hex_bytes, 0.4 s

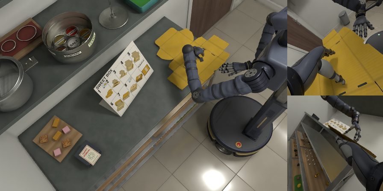R 485 1660 985, -64 76 -8, -76 -65 -10, 26, tips 55 104 75, 26 141 101, 5 150 106, -18 145 97, -39 120 88. L 254 1513 1039, 0 100 0, -73 0 -69, 96, tips 16 12 123, 20 -101 126, 4 -106 125, -13 -107 122, -28 -104 102. Base. Camera 2392, -8 89 45, 100 9 0

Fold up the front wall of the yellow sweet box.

800800800800800800B8980080080080080080080080080080080080080080080082978193280F7E87C6000800800800800800800800800800800800800800800800800800800
